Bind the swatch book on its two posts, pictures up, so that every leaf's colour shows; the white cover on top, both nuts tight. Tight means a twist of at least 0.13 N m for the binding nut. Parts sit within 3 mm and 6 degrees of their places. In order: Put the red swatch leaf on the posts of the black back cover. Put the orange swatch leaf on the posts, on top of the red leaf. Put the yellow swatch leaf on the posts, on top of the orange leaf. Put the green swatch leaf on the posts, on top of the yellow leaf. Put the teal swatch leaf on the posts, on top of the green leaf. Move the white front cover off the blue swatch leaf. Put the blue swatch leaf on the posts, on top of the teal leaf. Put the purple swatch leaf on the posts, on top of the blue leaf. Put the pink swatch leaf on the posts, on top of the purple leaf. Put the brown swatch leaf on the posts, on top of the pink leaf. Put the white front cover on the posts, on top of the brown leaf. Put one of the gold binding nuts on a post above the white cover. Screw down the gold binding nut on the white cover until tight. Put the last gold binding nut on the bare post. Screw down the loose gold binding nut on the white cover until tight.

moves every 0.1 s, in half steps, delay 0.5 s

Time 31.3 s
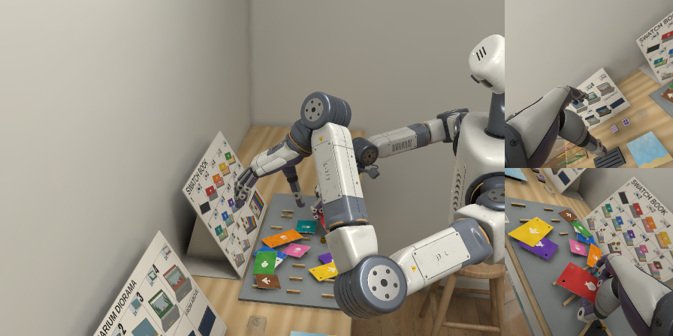C525 R553736666496600495404494472033t516514612i515580613m507545563r490542556l478542551e655673705 L503650531500600500598500480096t515512623i521394624m504394625r487393622l472396602e542659469

R527500579492532503500
R524502569492528503500
R517506554494522501500
R513514535496514502500
R508516521498508500500
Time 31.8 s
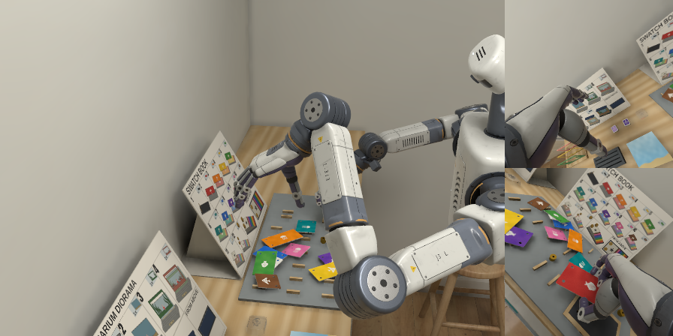C525 R558736682490599490401490496033t515514612i516580613m507545563r490543556l478542551e669679699 L503650531500600500598500480096t515512623i521394624m504394625r487393622l472396602e542659469

R507514509500504500500
R504510504
hold
hold
hold
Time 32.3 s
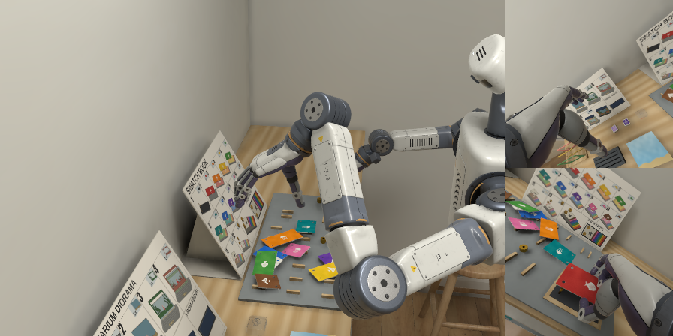C525 R562737696486598486402488516033t515514612i516579613m507545563r489543556l478542551e675685694 L503650531500600500598500480096t515512623i521394624m504394625r487393622l472396602e542659469

R498504498504500500500
R498508498506500501500
R498510498
R500508498502500502500
R500508498
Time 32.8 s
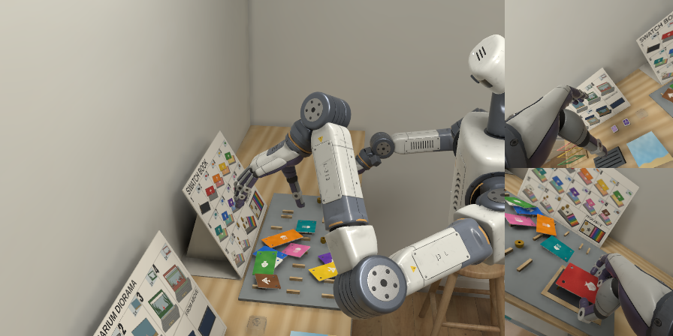C525 R563739697486598487402488517033t515514612i516579613m507545563r489543556l478542551e675685693 L503650531500600500598500480096t515512623i521394624m504394625r487393622l472396602e542659469

R502506498502500500500
R500504500
hold
R498502500
R498504500
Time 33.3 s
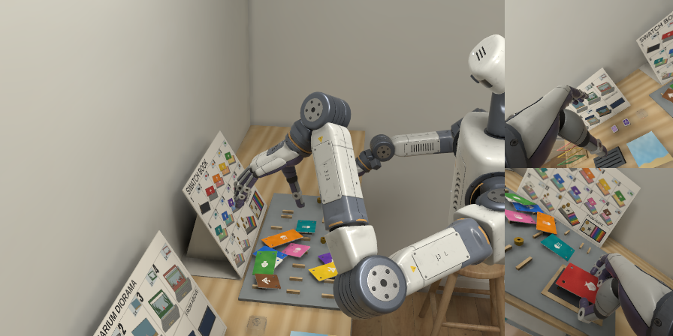C525 R563741696485598489402486516033t515514612i516579613m507545563r489543556l478542551e675686693 L503650531500600500598500480096t515512623i521394624m504394625r487393622l472396602e542659469

R500504498
R502504498
R502504500
hold
R502504502
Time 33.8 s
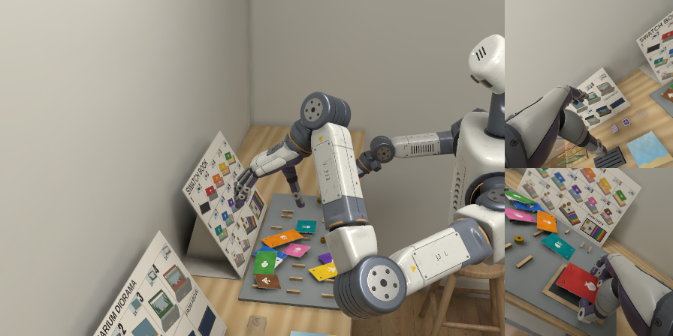C525 R563742696485598490402487516033t515514612i516579613m507545563r489543556l478542551e675686693 L503650531500600500598500480096t515512623i521394624m504394625r487393622l472396602e542659469

hold
hold
Rt501506499i501493497
hold
hold
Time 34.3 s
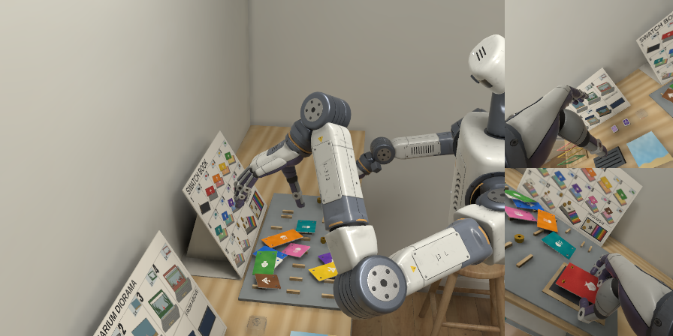C525 R563743696485598490402487516033t515514612i516579613m507545563r489543556l478542551e675687693 L503650531500600500598500480096t515512623i521394624m504394625r487393622l472396602e542659469

R500508500498500500500
R500516500
R498522500498500498500e493496505
R498524500498500498500
R498518500
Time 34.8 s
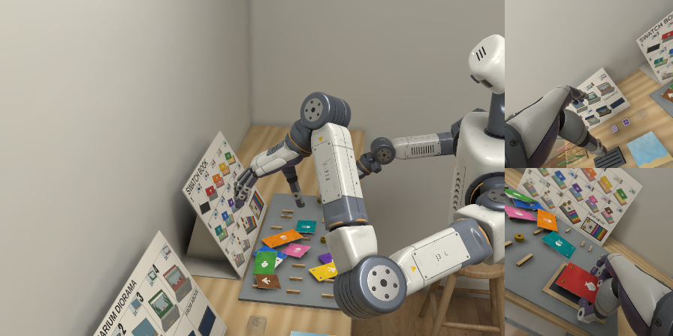C525 R563743696485598490402487516033t516514612i516579612m507545563r489543556l478542551e675687692 L503650531500600500598500480096t515512623i521394624m504394625r487393622l472396602e542659469

R500512498498500500500t500505500i500495499
Rt500502500i500498500
Rt500499502i500501502
Rt500497505i500503505
Rt500494509i500502507
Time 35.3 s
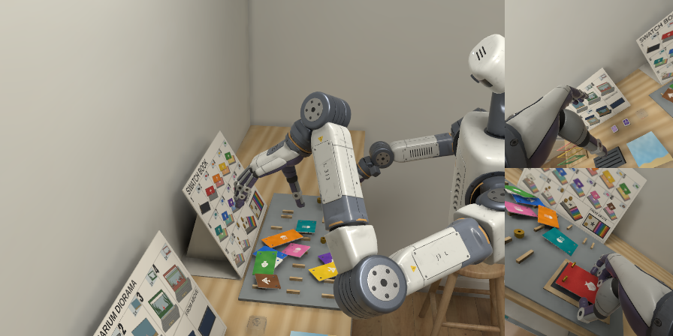C525 R563748696486598488402488516033t516514612i516580612m507545563r489543556l478542551e674687693 L503650531500600500598500480096t515512623i521394624m504394625r487393622l472396602e542659469

Rt500493509i500503508m500499505r500498503l500498504
Rt500493507i500505506m500499506r500499503l500499503
Rt499493503m500500506r500498506l501498506
Rt499493500m500500506r500500504l501499503
Rt499493499i500501500m500500505r500500504l500500502
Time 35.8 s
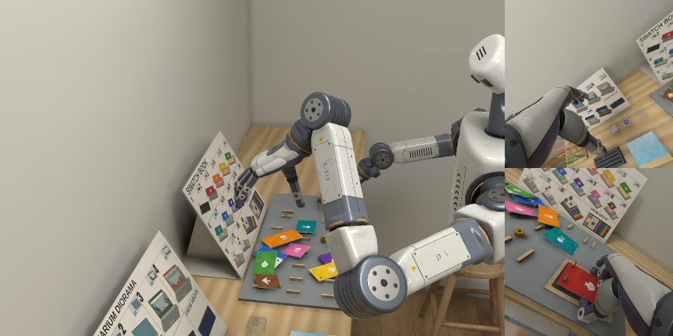C525 R563747696486598488402488516035t515513616i515583617m507545563r489543556l478542551e674686693 L503650531500600500598500480096t515512623i521394624m504394625r487393622l472396602e542659469

R504518500t498491499m500500504r500500502l500500502
R504506500t498489500r500500502
R504490500t497489500r500500502
R502464498l501500502
R495442493500504502500t500498498i500496494r500499502
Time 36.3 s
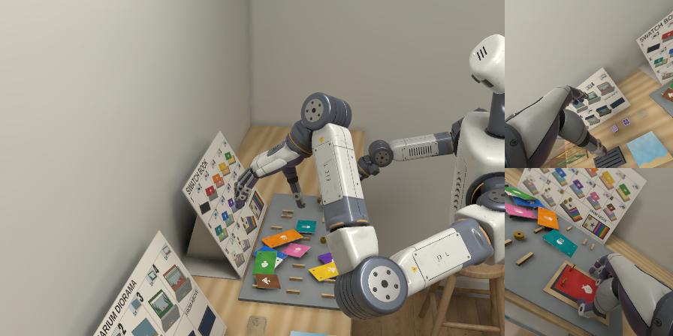C525 R562746696486598488402488516037t515514620i515588623m507544572r490541563l478539556e673686694 L503650531500600500598500480096t515512623i521394624m504394625r487393622l472396602e542659469

R480444480498512498500t502505497i500497497
R465464465496520496500t503509498i500496500r500499500
R450482455497528494500t502504497i500500498
R442494450497532494500t501503500i500497499e432520520
R439500448497534494500t500504500i500495498m500500498r500500498l500500498e420524519
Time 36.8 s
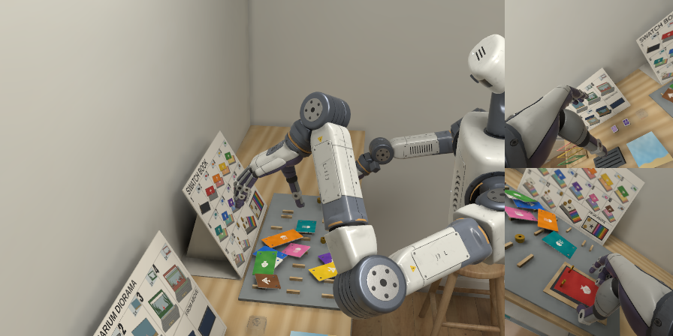C525 R563740696486598488402488517047t513504619i515587621m507544574r490541565l479539559e675685694 L503650531500600500598500480096t515512623i521394624m504394625r487393622l472396602e542659469

R437502446497536494500t500499499i500501498m500500501r500500501l500499500
R429500439497542494500r500500501l500500501e392598470
R420498432495546493500e371620444
R411498421495550491500
R406498415495552489500
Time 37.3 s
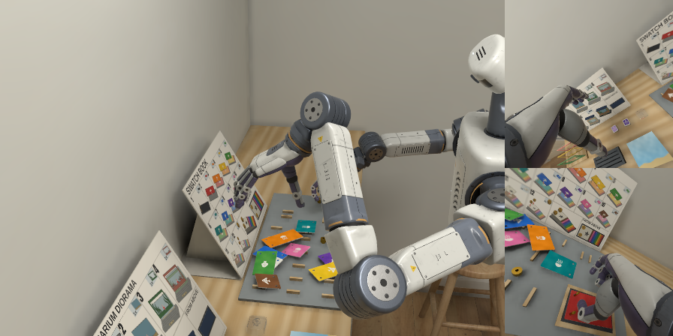C525 R551736685488599488408494539036t515512617i515582618m507544573r490540565l479539559e661689697 L503650531500600500598500480096t515512623i521394624m504394625r487393622l472396602e542659469

R411498417497548492500
R424498429499542492500
R443502444499534494500
R456506458498526496500
R470512473498518496500
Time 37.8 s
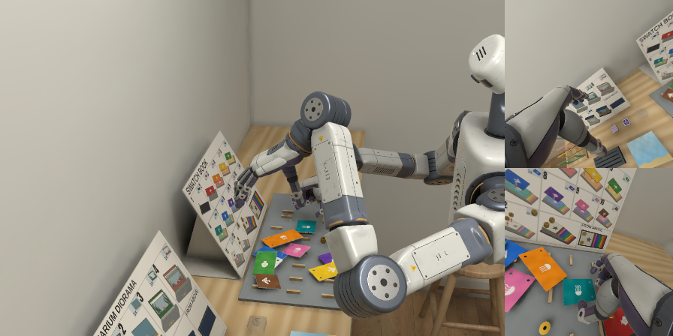C525 R532736668490599488430502572039t515510615i515584616m507544575r490540566l478539560e629713684 L503650531500600500598500480096t515512623i521394624m504394625r487393622l472396602e542659469

R481518484500510498500
R489518493500506498500
R494514497500502500500
hold
R500504500
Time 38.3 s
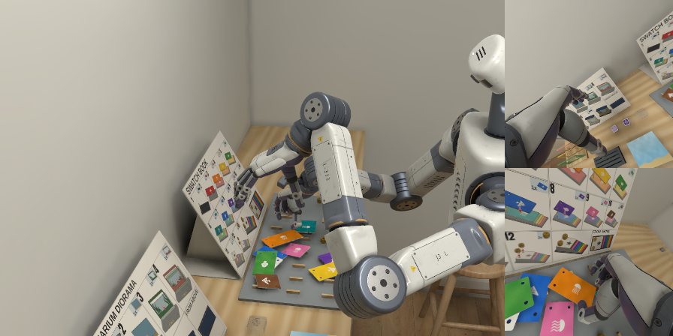C525 R518736655492599489453506588039t515510615i515584616m507544575r490540566l478539560e605719668 L503650531500600500598500480096t515512623i521394624m504394625r487393622l472396602e542659469

hold
hold
hold
R500510502
R500520502
